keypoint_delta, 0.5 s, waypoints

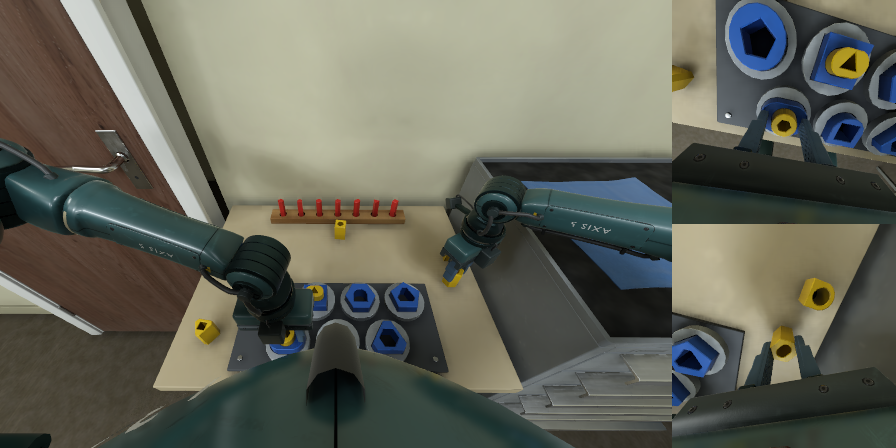R 265 471 311, 0 100 0, 87 0 49, 30. L -90 461 172, 1 100 -1, 100 -1 0, 44. Base. Head 0 46. Camera 514, 0 72 70, 100 0 0

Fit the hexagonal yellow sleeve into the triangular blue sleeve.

R485475488526501517475501485 L495480501500499501500499500 B500500500
